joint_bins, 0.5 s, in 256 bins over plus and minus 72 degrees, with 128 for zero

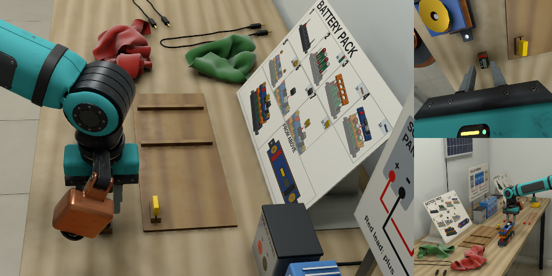R joints 16 0 108 0 71 72, 621 -163 57, 0 0 -100, 100 3 0, 33. Camera 648 -741 719, 17 74 -65, 99 -13 11

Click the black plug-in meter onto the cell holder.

128 129 131 128 123 128 77
